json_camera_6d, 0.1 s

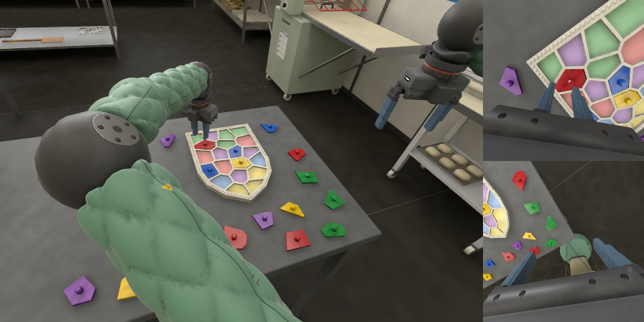R 377 -85 574, -8 72 69, 100 4 7, 110. L -144 -96 877, -7 72 69, 90 35 -27, 32. Base. Camera 615, 8 -72 -69
{"right": {"position": [0.377, -0.085, 0.574], "rotation": [-0.027, -0.696, 0.718, 0.997, 0.035, 0.071], "gripper": 0.110}, "left": {"position": [-0.144, -0.096, 0.877], "rotation": [0.439, -0.602, 0.667, 0.896, 0.354, -0.269], "gripper": 0.032}, "base": [0.000, 0.000, 0.000]}

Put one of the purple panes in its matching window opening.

{"right": {"position": [0.377, -0.085, 0.574], "rotation": [-0.027, -0.696, 0.718, 0.997, 0.035, 0.071], "gripper": 0.110}, "left": {"position": [-0.187, -0.116, 0.868], "rotation": [0.497, -0.577, 0.648, 0.864, 0.393, -0.314], "gripper": 0.032}, "base": [0.000, 0.000, 0.000]}
